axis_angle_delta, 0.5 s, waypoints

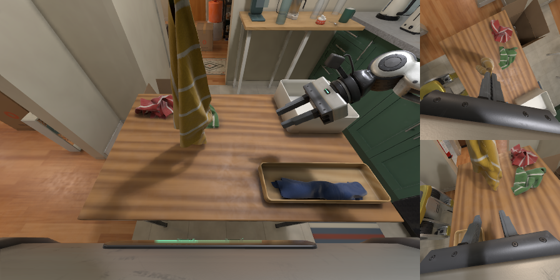R 401 -212 1048, 0 77 -64, 100 0 0, 40. L 409 44 1327, 22 26 -94, 77 -64 0, 2. Base. Head 0 54. Camera 113 0 1338, 58 0 -81, 0 -100 0

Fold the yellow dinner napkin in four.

right position: 0.1 1.6 -0.3; rotation: 1.00 0.00 0.00 3.5; gripper: 4.4
left position: 0.0 0.0 0.0; gripper: 0.3
